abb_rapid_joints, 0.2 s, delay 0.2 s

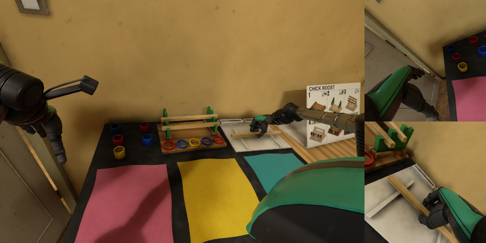R joints 48 93 -71 54 137 -32 -46, 380 -769 828, 1 -7 -100, 96 -27 3, 19, tips 15 30 125, 21 64 126, 4 64 126, -13 64 122, -27 68 109. L joints 61 2 -40 100 13 -110 43, 538 -14 1006, 0 0 -100, -100 0 0, 96, tips 15 12 123, 21 -106 124, 4 -106 125, -13 -107 122, -28 -104 102. Torso joints 231. Base. Head -38 28. Camera 135 -56 1300, 62 -54 -56, -61 -79 9
T_ROB_R: MoveAbsJ [47.5,92.6,-70.9,54.3,137.0,-32.1,-45.8], vmax, fine, tool0;
T_ROB_R: g_MoveTo 19.3;
T_ROB_R: Set_thumb [15.2,29.5,124.7];
T_ROB_R: Set_index [21.4,63.6,125.9];
T_ROB_R: Set_middle [4.2,64.1,125.6];
T_ROB_R: Set_ring [-12.7,63.5,122.0];
T_ROB_R: Set_little [-27.3,67.5,109.1];
T_ROB_L: MoveAbsJ [61.0,2.2,-40.1,99.8,12.7,-110.4,43.1], vmax, fine, tool0;
T_ROB_L: g_MoveTo 96.0;
T_ROB_L: Set_thumb [15.0,12.0,123.1];
T_ROB_L: Set_index [21.1,-105.7,124.2];
T_ROB_L: Set_middle [4.0,-106.2,125.3];
T_ROB_L: Set_ring [-12.6,-106.9,121.5];
T_ROB_L: Set_little [-28.1,-104.4,102.2];
Set_torso [230.7];
Set_base [0.0,0.0,0.0];
Set_head [-37.9,28.1];

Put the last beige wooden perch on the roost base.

T_ROB_R: MoveAbsJ [47.5,92.6,-70.9,54.2,137.1,-32.2,-45.8], vmax, fine, tool0;
T_ROB_R: g_MoveTo 0.0;
T_ROB_R: Set_thumb [15.3,32.2,123.9];
T_ROB_R: Set_index [20.5,59.5,125.1];
T_ROB_R: Set_middle [4.2,54.4,125.2];
T_ROB_R: Set_ring [-12.7,53.8,122.0];
T_ROB_R: Set_little [-27.2,59.4,109.1];
Set_base [0.0,0.2,0.0];
